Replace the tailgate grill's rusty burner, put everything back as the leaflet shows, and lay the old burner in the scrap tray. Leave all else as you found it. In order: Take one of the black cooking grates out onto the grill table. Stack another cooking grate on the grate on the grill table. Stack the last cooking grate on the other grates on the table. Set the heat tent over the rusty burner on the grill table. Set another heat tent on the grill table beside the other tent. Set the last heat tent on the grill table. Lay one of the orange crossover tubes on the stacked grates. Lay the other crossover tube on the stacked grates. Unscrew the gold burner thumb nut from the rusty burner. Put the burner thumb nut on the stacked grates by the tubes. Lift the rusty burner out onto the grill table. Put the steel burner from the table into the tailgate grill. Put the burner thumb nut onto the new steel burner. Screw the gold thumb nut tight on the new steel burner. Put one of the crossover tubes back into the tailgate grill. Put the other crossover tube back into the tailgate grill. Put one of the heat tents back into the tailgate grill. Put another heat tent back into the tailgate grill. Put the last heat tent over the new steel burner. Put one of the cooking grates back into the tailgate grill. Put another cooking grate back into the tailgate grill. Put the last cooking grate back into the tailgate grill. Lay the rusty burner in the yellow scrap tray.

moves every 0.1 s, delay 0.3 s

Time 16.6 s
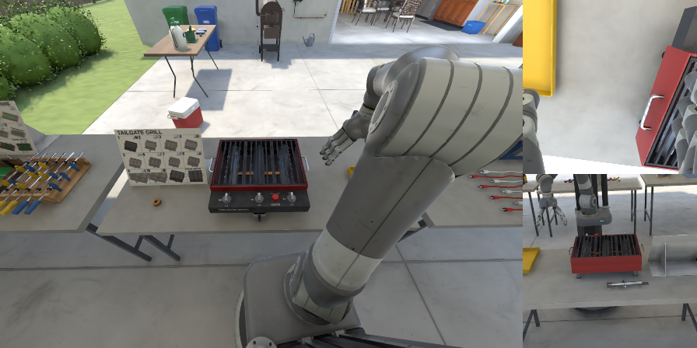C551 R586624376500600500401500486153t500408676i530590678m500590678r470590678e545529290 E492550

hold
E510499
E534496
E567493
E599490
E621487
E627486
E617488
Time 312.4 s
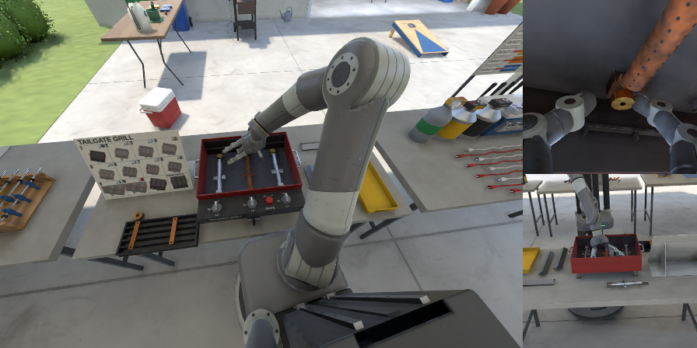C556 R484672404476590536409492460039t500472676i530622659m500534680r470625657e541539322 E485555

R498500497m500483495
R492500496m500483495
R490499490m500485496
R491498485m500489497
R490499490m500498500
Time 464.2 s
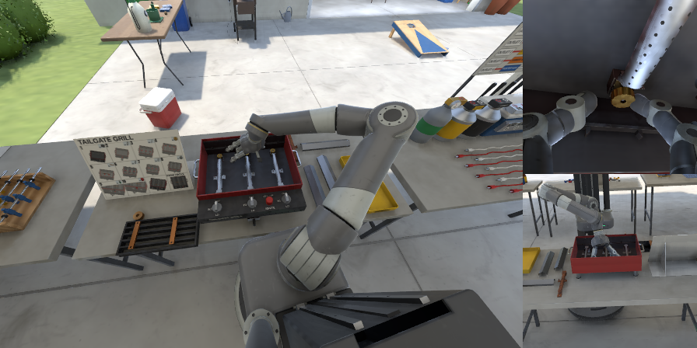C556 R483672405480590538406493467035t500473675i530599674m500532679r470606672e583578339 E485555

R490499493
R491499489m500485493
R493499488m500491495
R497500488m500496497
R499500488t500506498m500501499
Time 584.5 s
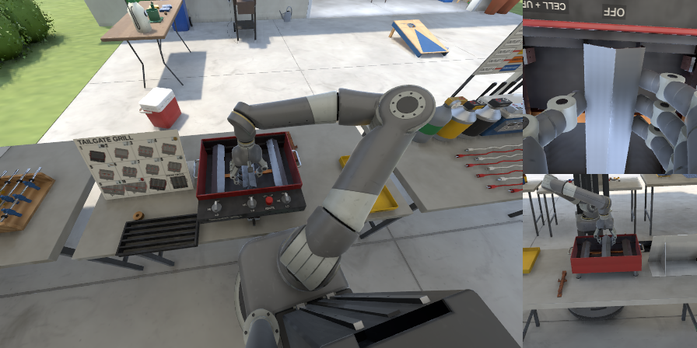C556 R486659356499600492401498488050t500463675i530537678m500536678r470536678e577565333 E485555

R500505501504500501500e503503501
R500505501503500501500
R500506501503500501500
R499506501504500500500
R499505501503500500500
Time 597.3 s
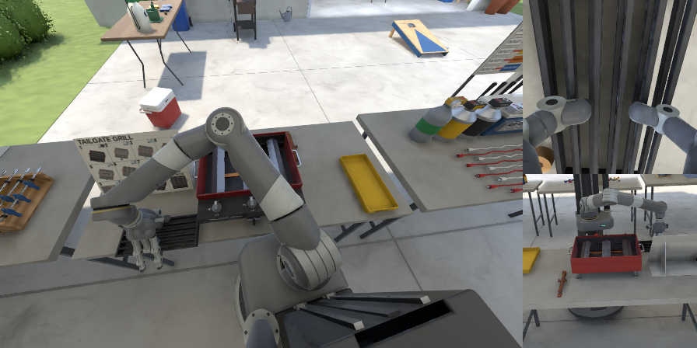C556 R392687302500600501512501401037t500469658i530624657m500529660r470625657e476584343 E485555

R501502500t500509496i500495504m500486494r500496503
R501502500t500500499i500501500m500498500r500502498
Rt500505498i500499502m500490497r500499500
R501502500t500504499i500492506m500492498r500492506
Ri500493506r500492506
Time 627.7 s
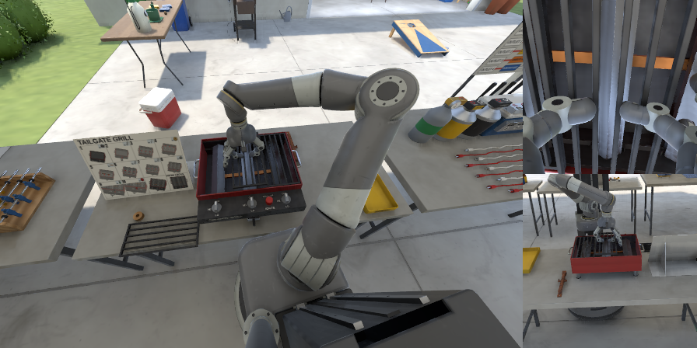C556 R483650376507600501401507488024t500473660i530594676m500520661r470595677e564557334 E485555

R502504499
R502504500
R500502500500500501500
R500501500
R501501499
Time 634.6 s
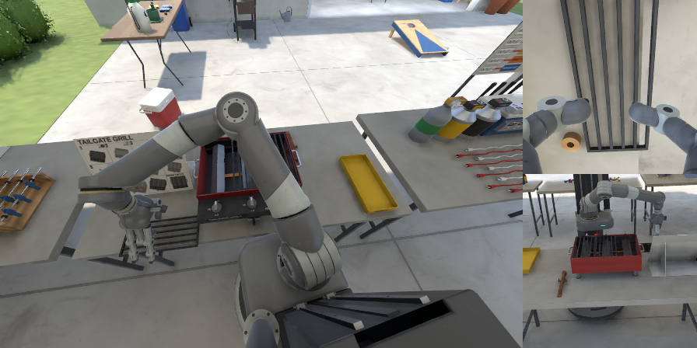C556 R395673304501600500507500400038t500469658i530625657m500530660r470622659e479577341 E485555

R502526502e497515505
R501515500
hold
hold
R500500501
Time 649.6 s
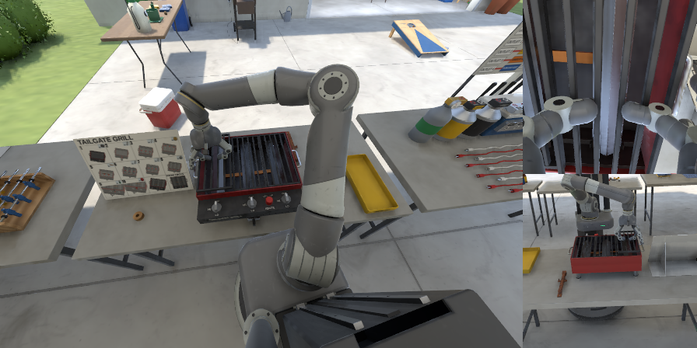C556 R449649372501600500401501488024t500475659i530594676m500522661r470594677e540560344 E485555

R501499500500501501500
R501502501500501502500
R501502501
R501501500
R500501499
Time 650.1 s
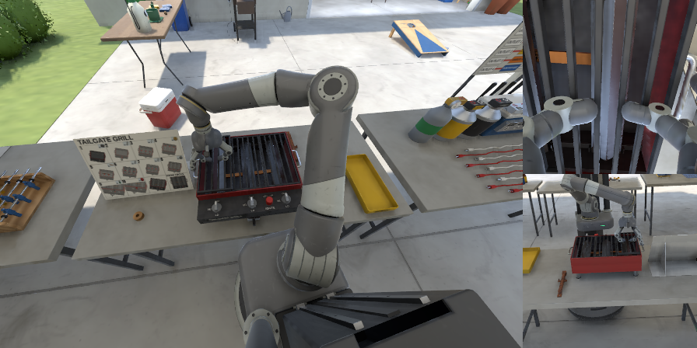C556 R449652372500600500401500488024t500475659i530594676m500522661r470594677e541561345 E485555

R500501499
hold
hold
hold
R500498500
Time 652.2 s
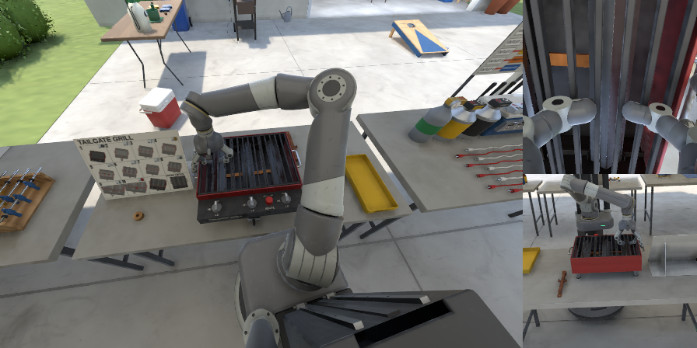C556 R449655372500600500401500488028t500473659i530594676m500524662r470594677e541562346 E485555

Ri500519487r500516489
Ri500514490r500514489
Ri500509493r500512491
hold
R500498499m500501500
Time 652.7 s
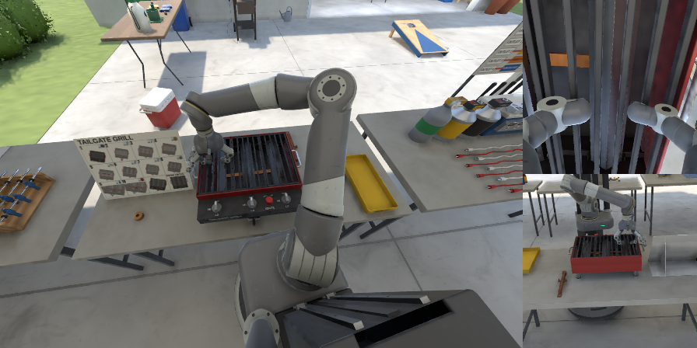C556 R449655372500600500401500488036t500469658i530619661m500529661r470617663e541562346 E485555

R500494499
R502485501t500494500m500506500
R506475504
R509468505t500494502m500507503
R510466506t500493508m500508509e506488489
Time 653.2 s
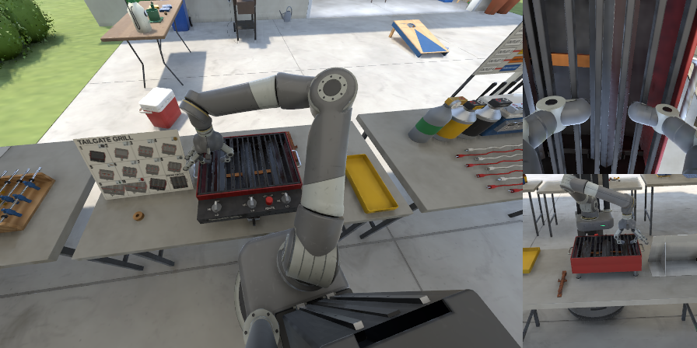C556 R449652372500600500401500488039t500468658i530624657m500530661r470624657e542561345 E485555

R508474504499500499500t500494508m500506508r500500499
R504489502
Rr500501499
Rr500505496
R500500500r500505496
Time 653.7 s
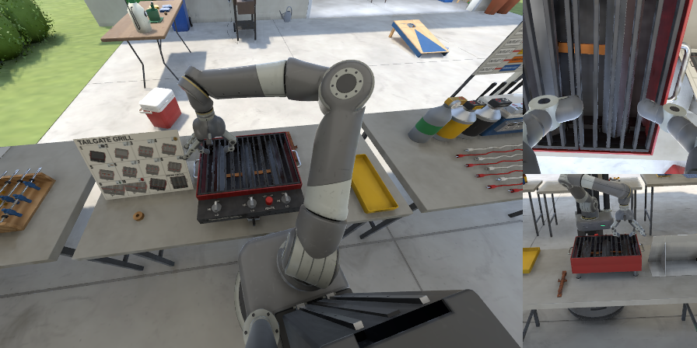C556 R453638374500600500401500488059t500458666i530624657m500541669r470622660e544555340 E485555

Rt500498501i500499501m500502501r500502498
Rt500486507i500491507m500514507r500491507
Rt500468511i500480514m500526510r500479515
Rt500460509i500472518m500537509r500472517
Rt500466503i500475514m500533503r500479511
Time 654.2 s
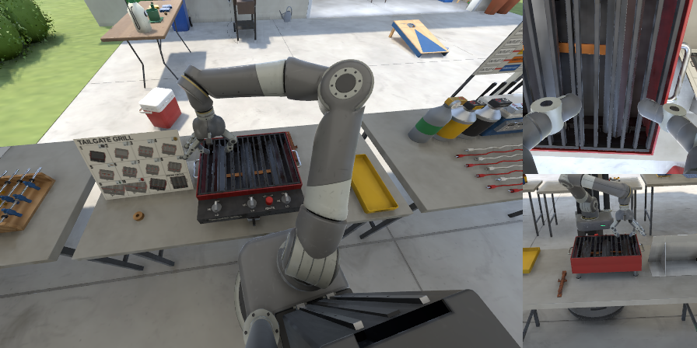C556 R453639374500600500401500488067t500454669i530623659m500544671r470621660e544555340 E485555

Ri500483508m500520500
R500499500m500512498
Rt500493498i500497501r500500499
Rt500495499
hold
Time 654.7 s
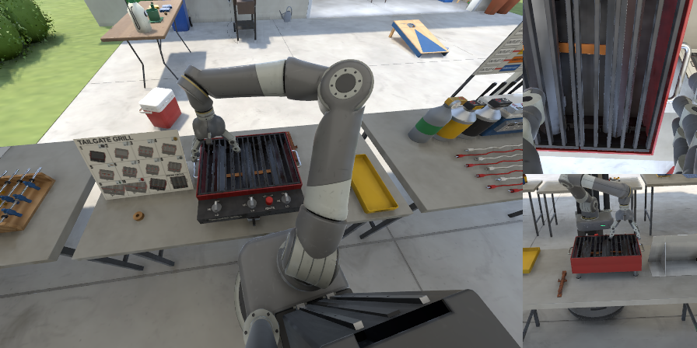C556 R453638374500600500401500488151t500412677i530591678m500587679r470591678e544555340 E485555

R510500507t500501500i500499500r500499500
R527501518t500511504i500494502m500495502r500494502
R539500526t500503500i500496500m500497500r500497500e525502495
R541499528t500503499i500495500m500496500r500496500
R540499528t500507498i500490499m500491499r500491499
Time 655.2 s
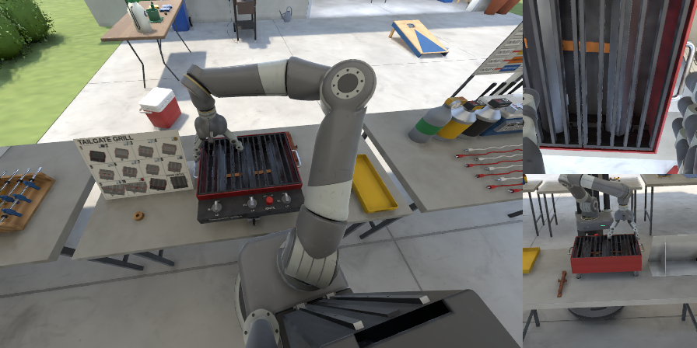C556 R459639378500600500401500488153t500410677i530589678m500589678r470589679e548555339 E485555

R540499529t500509498i500490499m500490499r500490499e520503495
R540499529t500509499i500489499m500490499r500490499
R540501528t500507500i500496500m500496500r500492500
R539501527t500506500i500495500m500491500r500489500e515505497
R539500528t500506500i500494500m500495500r500495500
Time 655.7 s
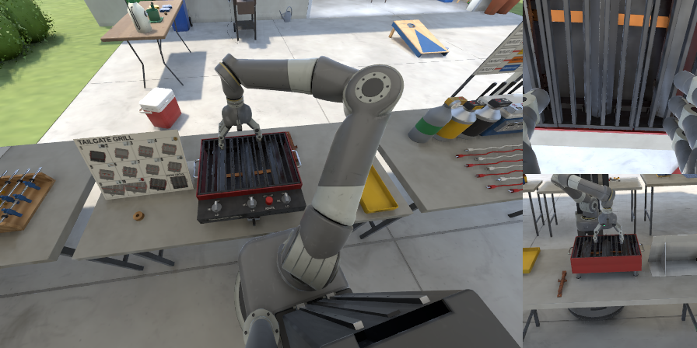C556 R481638394500600500401500488131t500421676i530575678m500576678r470576678e560556336 E485555

R539500528t500507500i500488500m500489500r500490500
R538499528t500508500i500494500m500495500r500496500e509506500
R538499528t500508500i500489500m500489500r500489500
R539501529t500508500i500494500m500490500r500496500
R539501528t500508500i500488500m500488500r500489500e506508504
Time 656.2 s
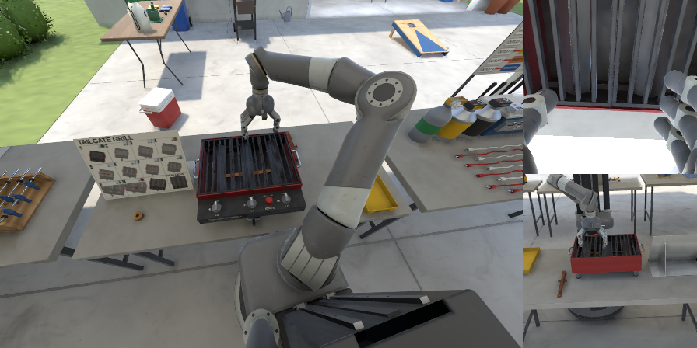C556 R503638409500600499401500488112t500430676i530564678m500565678r470564678e567559335 E485555

R539500528t500508500i500494501m500495500r500495500
R537504528t500508500i500488500m500490500r500488500
R531511527t500508500i500495500m500495500r500495500
R527516528t500508500i500488500m500488500r500489500e501519514
R527517528t500508500i500495500m500495500r500495500
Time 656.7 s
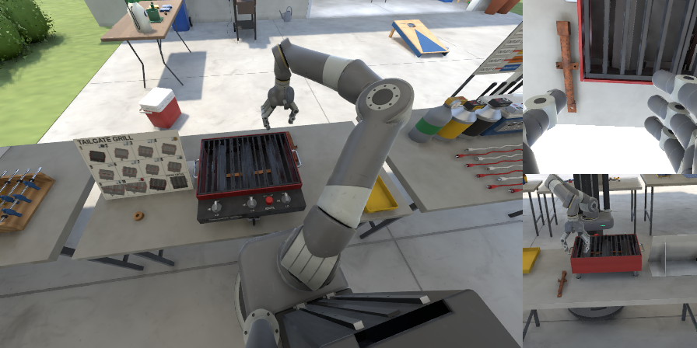C556 R525639425500600499401500488089t500441676i530552678m500553678r470553678e570564337 E485555

R529517528t500511500i500488500m500488500r500488500
R527516528t500511500i500495500m500495500r500495500
R522522523t500512500i500495500m500495500r500495500
R512534513t500505500i500496500m500496500r500495500e505522509
R505542506t500506500m500495500r500495500
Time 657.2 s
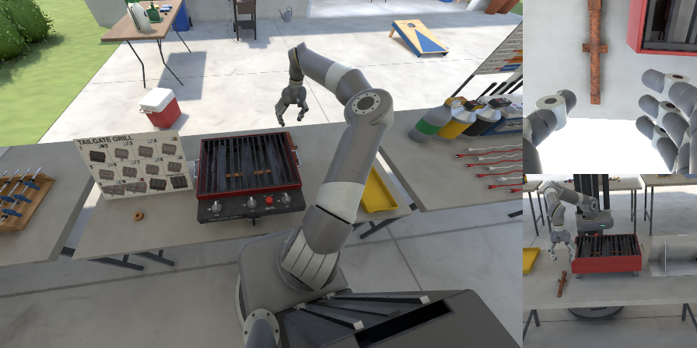C556 R540648441500600499401500488063t500453676i530539678m500540678r470541678e568575346 E485555

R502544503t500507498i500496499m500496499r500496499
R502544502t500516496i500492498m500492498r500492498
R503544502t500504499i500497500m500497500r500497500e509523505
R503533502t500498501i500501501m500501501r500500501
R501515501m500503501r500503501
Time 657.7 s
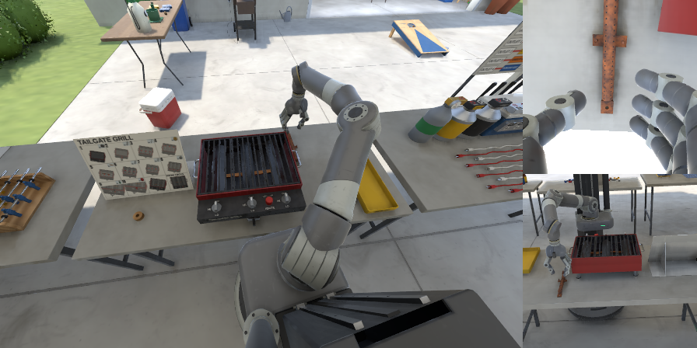C556 R544670445500600499401500488046t500465675i530534677m500534677r470535678e570587351 E485555

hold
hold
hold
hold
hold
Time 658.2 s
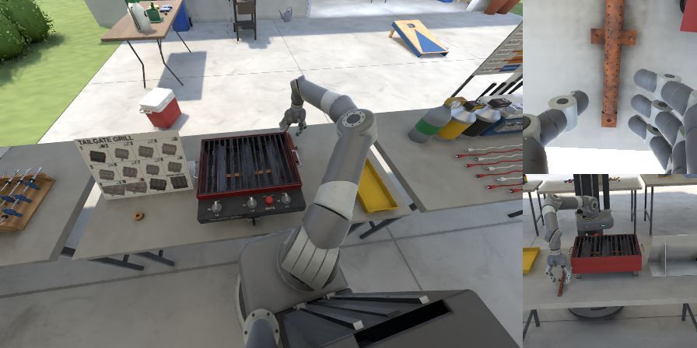C556 R545679445500600500401500488048t500463676i530534678m500534678r470535678e572592352 E485555

R506502496t500496500i500504500m500504500r500503500
R511504492500499500500
R513504490t500488500i500512500m500512500r500511500
R512505491t500497500i500503500m500503500r500503500
R509507488t500490500i500509500m500509500r500510500
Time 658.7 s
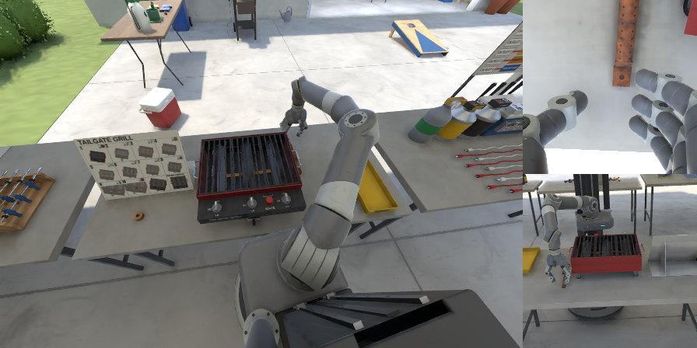C556 R548680443500600500401500487053t500461676i530537678m500537678r470537678e574592350 E485555

R505509484500500501500t500497500i500503500m500503500r500503500
R503509483t500488500i500511500m500511500r500511500e516500489
R503510484t500489500i500511500m500510500r500510500
R502512490
R501512497
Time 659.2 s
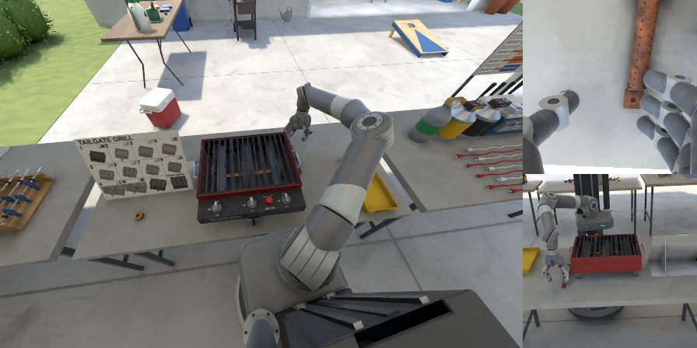C556 R552684436500600500401500487072t500452676i530546678m500547678r470546678e582590345 E485555

R501511499
R500507499m500501500
R500503499
hold
hold
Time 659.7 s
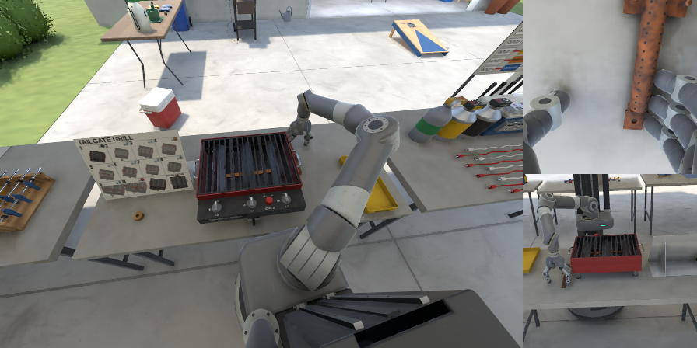C556 R552690433499600500401499487089t500443676i530556678m500555678r470555678e585592344 E485555

hold
R503499480t500502500i500499500m500499500r500499500e514493486
R505499463t500509500i500496500m500495500r500496500
R504498471t500521498i500490499m500489499r500490499
Rt500533494i500483498m500483498r500483498
R499501500t500533492i500482498m500483498r500482498
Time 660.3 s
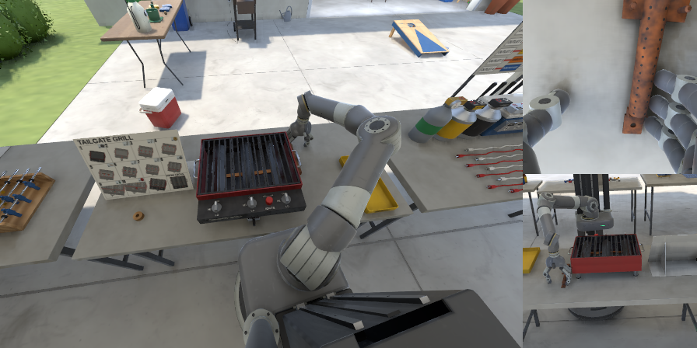C556 R553690427500600500401500487089t500443676i530556678m500555678r470555678e590589338 E485555

Rt500527492i500481498m500482498r500482498
Rt500486503i500499501m500501501r500502501
Rt500478506i500505502m500506502
Ri500509502
Ri500504501
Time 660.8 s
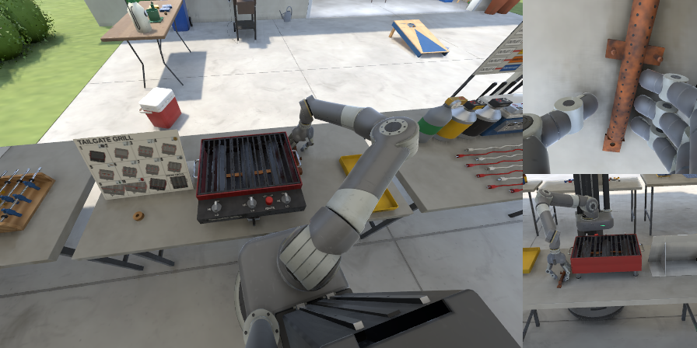C556 R554689423499600500401499487030t500480669i530535676m500533676r470533676e591588337 E485555

Ri500501500
Rt500504501i500495500m500496500r500496501
Rt500508500i500489499m500489500r500489500
R500501500t500504500i500497500m500498500r500498500
Rt500516496i500492498m500492498r500492498
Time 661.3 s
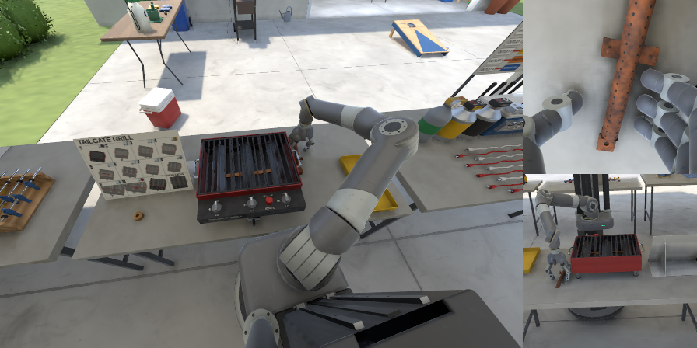C556 R554689423499600500401499487061t500457676i530542679m500541678r470541678e591588337 E485555

Rt500505500i500495500m500495500r500495500
Rt500504500i500495500m500495500r500496500
Rt500502502i500502501m500497501r500497501
Rt500503501i500503500m500496500r500496500
Rt500504500m500495500
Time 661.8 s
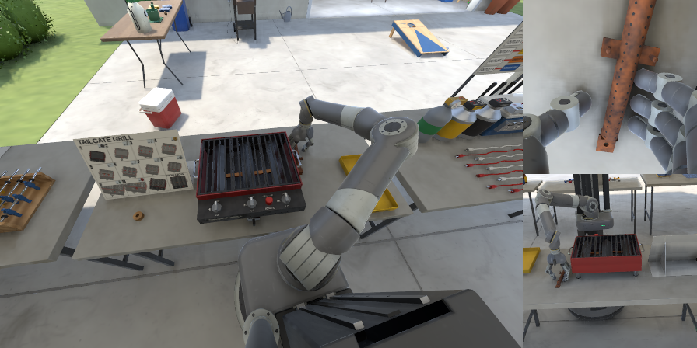C556 R554690423499600500401499487039t500469675i530532678m500531678r470531677e591588337 E485555

Rt500505500m500495500r500495500
Rt500505500m500495500r500496500
Rt500505500m500501500r500496500
Rt500505500r500496500
Rt500505500r500496500
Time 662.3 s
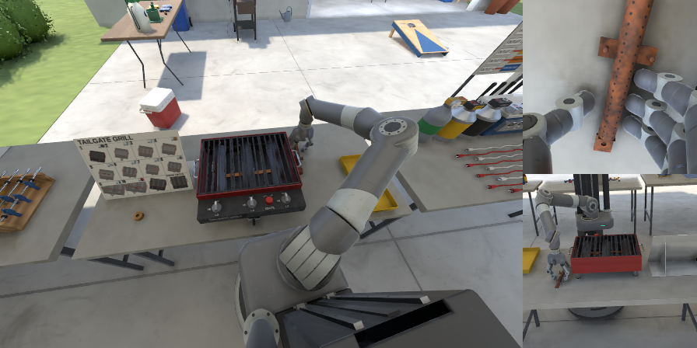C556 R554690423499600500401499487031t500473676i530534678m500526678r470527678e591588337 E485555

Rt500505500r500496500
Rt500505500r500496500
Rt500505500r500496500
Rt500505500r500495500
Rt500505498i500497499m500497499r500497499
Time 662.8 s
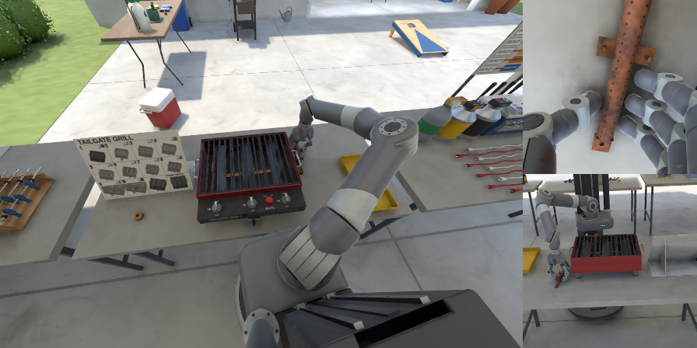C556 R554690423499600500401499487025t500479676i530535678m500527678r470521678e591588337 E485555

Rt500517492i500490498m500490497r500491496
Rt500529484i500483496m500483495r500484493
Rt500531482i500483496m500482494r500481492
Rt500530483i500483496m500482494r500480492
hold
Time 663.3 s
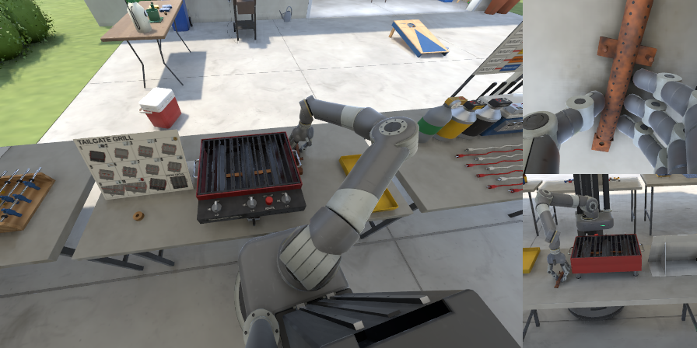C556 R554690423499600500401499487017t500484675i530531677m500525677r470519678e591588337 E485555

hold
R500499500
R500498500
R501496500
R501496500
R501496500
R502495500
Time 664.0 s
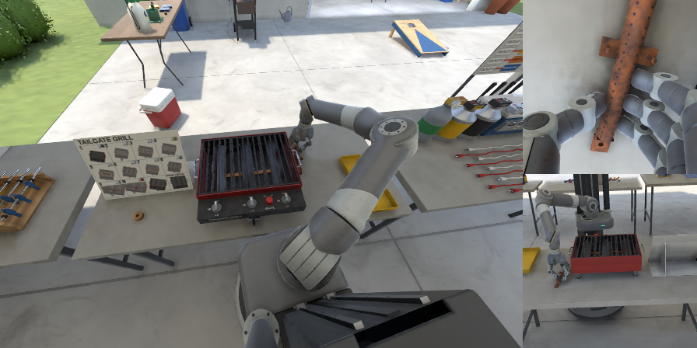C556 R554689423499600500401499487016t500485674i530530677m500524677r470519678e591588336 E485555

R504493500
R505490500e502498497
R506489501
R507489501
R506489501
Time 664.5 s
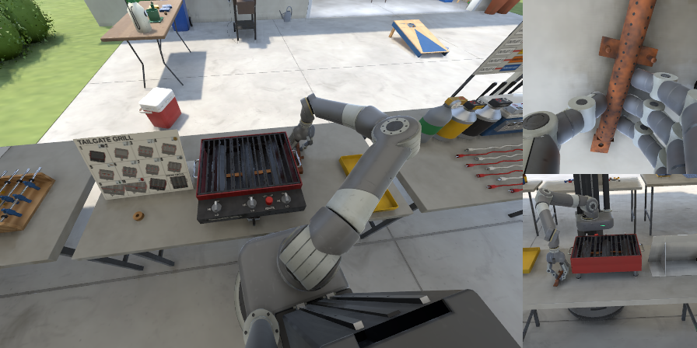C556 R555686423499600500401499487016t500485674i530530678m500524677r470519678e592586335 E485555

R505489501
hold
R501498500
hold
hold
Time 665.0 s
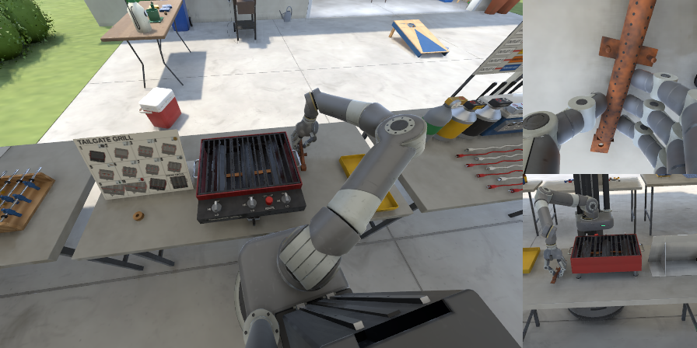C556 R558681423499600500401500487016t500485674i530530678m500524677r470519678e592584334 E485555

R511495496
R524492494499499500500
R530490493500498500500t500529484i500484494e511497487
R529491494500498500500
R528491495499498500500
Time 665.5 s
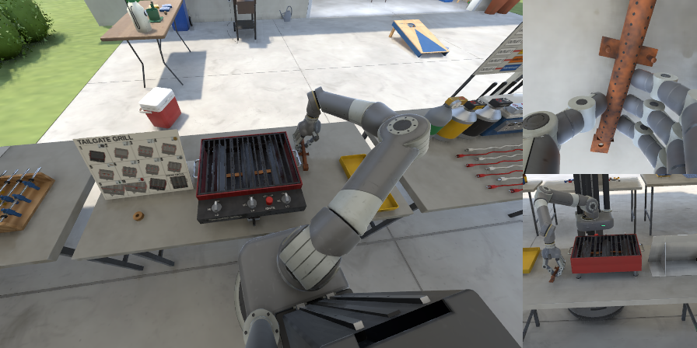C556 R563679422499600500401499486016t500485674i530530678m500524677r470519678e593582331 E485555

R528491494
R531495486500498500500
R534498477500498500500e518496474
R535498473500498500500
R535498473499498500500
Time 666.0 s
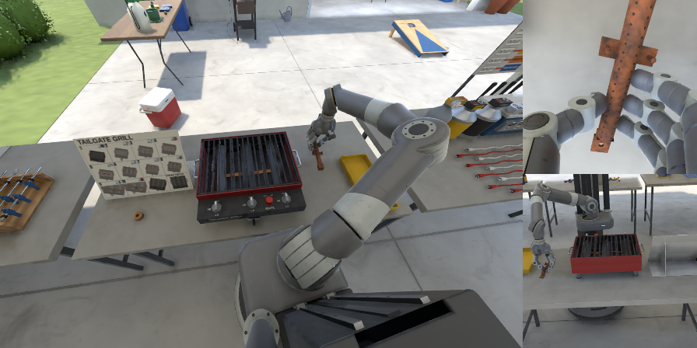C556 R580675417499600500401499483016t500485674i530529677m500524677r470519678e599580323 E485555

R536498474499498500500
R537498474499498500500e513497473
R538499474499498500500
R537499474499498500500
R536499474t500528485i500484495
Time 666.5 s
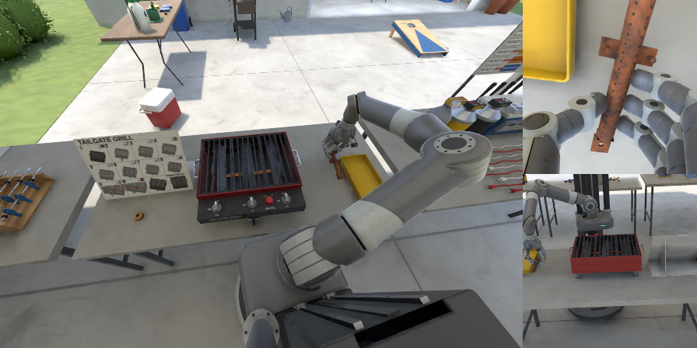C556 R600675403499600500402499479016t500485674i530529677m500524677r470519678e608578307 E485555

R536499474499498499500e508500474
R537499474
R535500475499498500500
R527503480
R519508485
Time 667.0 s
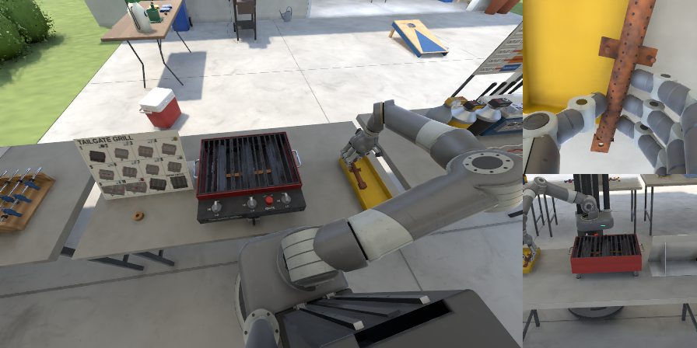C556 R620674388500600500403500475016t500485674i530529677m500524677r470519678e612577293 E485555

R515511488
R514511489
R509511493
R503512498
R499512501e505509500
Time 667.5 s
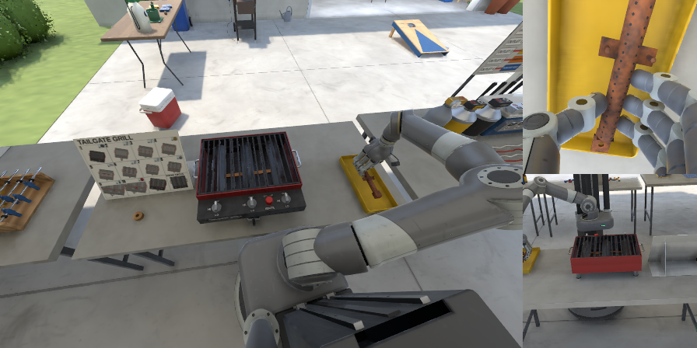C556 R632679379499600499403499474016t500485674i530529677m500524677r470519678e615578287 E485555

R499510501
R500506501500500500500
hold
hold
hold
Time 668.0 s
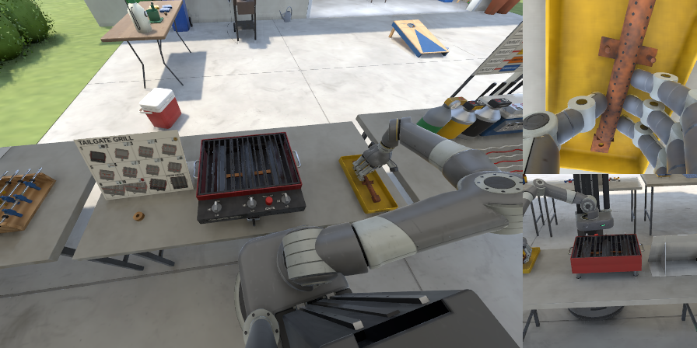C556 R633685379499600499403499474016t500485674i530529677m500524677r470519678e617583287 E485555

R500502499
R500505499500500501500
R500507500
R499506500500500501500
R499504500
R500502500
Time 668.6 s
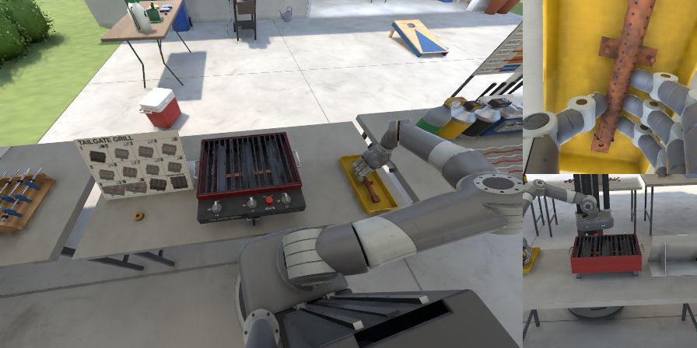C556 R633687379499600500403499474016t500485674i530529677m500524677r470519678e617584287 E485555

R500501500499500501500
R500501500t500527486m500482494r500479492
R500501500
R500501500
R500501500
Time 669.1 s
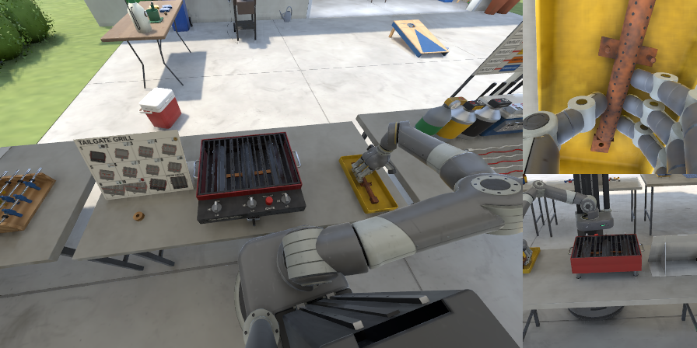C556 R633689379497600499403497474016t500485674i530529677m500524677r470519678e618585288 E485555

hold
hold
R500501500t500515494i500492498m500491497r500489496
Rt500501500i500499500m500499500r500499500
Rt500499500i500502500m500501500r500501500
Rt500498499i500502500m500502500r500502500
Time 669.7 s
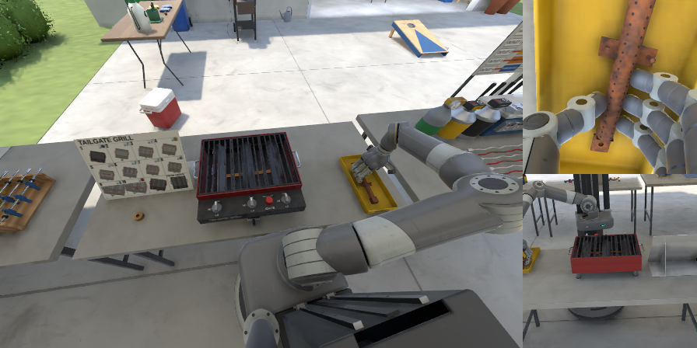C556 R633689379497600499403497474016t500485674i530529677m500524677r470518678e618586288 E485555

Rt500499499
Ri500501500m500501500
Rt500487500i500508500m500509500r500510500
Rt500478501i500513501m500513501r500514500
Rt500476501i500510501m500510501
